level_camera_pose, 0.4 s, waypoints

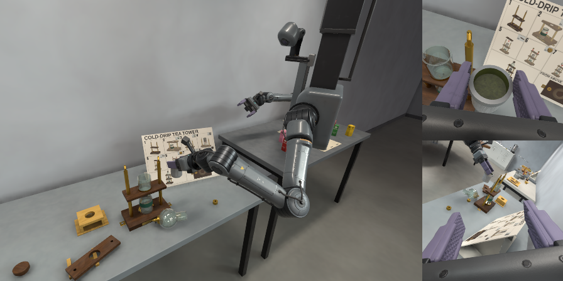R 226 382 1285, -57 9 -82, -66 -65 38, 81. L -121 480 792, -64 44 63, 70 0 71, 57. Base. Camera 757, 2 42 90, 100 -5 0
R556596571443509418434435538081 L470620448436544563570500571057 B500500500

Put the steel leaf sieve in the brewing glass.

R556595571 L450610438432544559566500575047
